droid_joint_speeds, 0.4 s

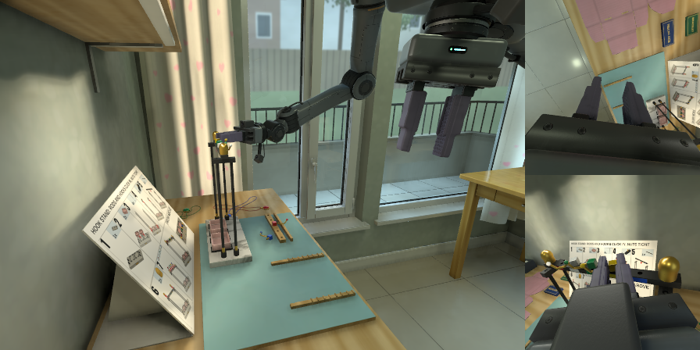R joints -18 16 9 86 -23 26 9, 488 -320 340, 95 31 0, 31 -95 1, 14. L joints -17 -1 1 133 -3 -107 -123, 342 245 404, 16 0 -99, 81 -57 13, 34. Torso joints 771. Base. Camera 654 490 472, -33 -90 -30, -94 35 -2

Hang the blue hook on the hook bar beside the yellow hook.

[0.00, 0.00, 0.00, 0.00, 0.00, 0.00, 0.00, 0.70, 0.00, 0.00, 0.00, 0.00, 0.00, 0.00, 0.00, 0.64, 0.000, 0.000, 0.000, 0.000]
